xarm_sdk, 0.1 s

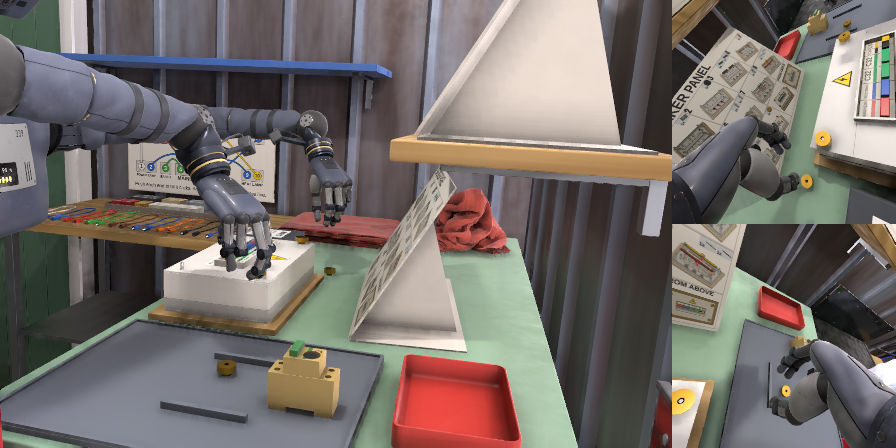R 576 -151 958, 0 0 -100, 85 -53 0, 34, tips 14 23 124, 23 72 125, 6 71 125, -10 41 66, -21 39 59. L 648 287 955, -1 0 -100, -59 81 1, 35, tips 16 -22 124, 24 -72 125, 6 -71 125, -10 -40 66, -21 -39 59. Base. Camera 774 -968 1192, -8 98 -19, 99 9 5
right.set_servo_cartesian([576.2, -151.5, 957.6, -179.9, -0.1, 58.0])
right.set_gripper_position(300)
right.move_thumb(14.2, 22.5, 123.8)
right.move_index(23.4, 71.7, 125.1)
right.move_middle(6.3, 71.1, 125.1)
right.move_ring(-10.1, 40.5, 65.9)
right.move_little(-21.3, 38.7, 59.2)
left.set_servo_cartesian([647.8, 287.4, 955.4, 179.6, -0.5, -143.7])
left.set_gripper_position(308)
left.move_thumb(15.6, -21.7, 124.3)
left.move_index(23.5, -71.6, 125.2)
left.move_middle(6.2, -71.2, 125.1)
left.move_ring(-10.3, -40.3, 66.0)
left.move_little(-21.1, -39.5, 59.3)
base.move(0.0, 0.0, 0.0)

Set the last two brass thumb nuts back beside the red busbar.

right.set_servo_cartesian([577.0, -195.5, 951.4, -179.9, -0.1, 78.5])
right.set_gripper_position(305)
right.move_thumb(14.3, 22.3, 123.8)
right.move_index(23.5, 71.1, 124.8)
right.move_middle(6.8, 71.2, 124.9)
right.move_ring(-10.2, 40.6, 65.5)
right.move_little(-20.9, 38.7, 59.2)
left.set_servo_cartesian([658.6, 301.8, 942.2, 179.9, -0.1, -120.7])
left.set_gripper_position(312)
left.move_thumb(15.5, -21.8, 124.3)
left.move_index(23.3, -72.3, 125.2)
left.move_middle(6.2, -70.6, 125.2)
left.move_ring(-10.3, -40.2, 66.0)
left.move_little(-21.0, -39.7, 59.2)
base.move(0.1, 0.0, 0.0)
